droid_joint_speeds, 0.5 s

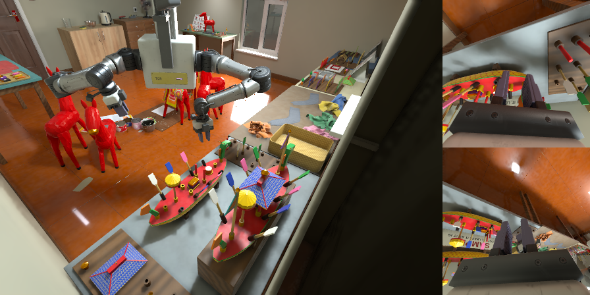R joints 79 42 -65 109 -79 99 150, 473 -158 1079, -13 24 -96, -99 -14 10, 20. L joints 92 46 -113 124 68 -75 104, 436 205 904, 18 9 -98, -37 93 2, 27. Torso joints 323. Base. Camera 1337 208 1552, -78 8 -62, 6 100 4

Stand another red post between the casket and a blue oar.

[0.01, 0.00, 0.00, 0.00, 0.01, 0.01, 0.00, 0.78, -0.08, 0.59, -0.26, 0.49, -0.61, -0.09, 0.33, 0.71, -0.005, 0.000, 0.000, 0.000]
